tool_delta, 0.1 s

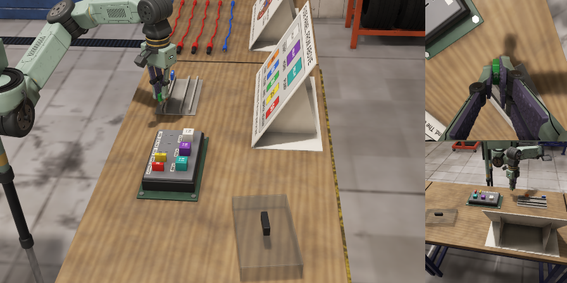R -157 768 1337, 0 100 0, -80 0 60, 8. Base. Camera 1757, -1 58 82, 100 2 0

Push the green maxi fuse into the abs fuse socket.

R521482500501501518492
